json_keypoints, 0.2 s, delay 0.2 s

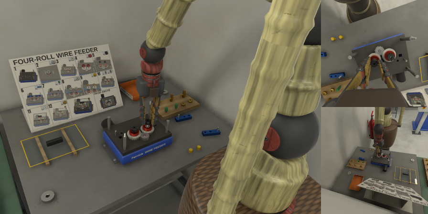R 496 77 125, 0 0 -100, 13 99 0, 25. Base. Camera -198 441 726, 71 -42 -57, -46 -88 8
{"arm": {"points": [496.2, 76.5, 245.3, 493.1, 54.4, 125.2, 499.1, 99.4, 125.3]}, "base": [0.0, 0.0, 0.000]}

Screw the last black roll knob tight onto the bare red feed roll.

{"arm": {"points": [496.6, 76.8, 236.9, 493.6, 59.5, 116.8, 499.3, 94.8, 116.9]}, "base": [0.2, -0.1, 0.000]}
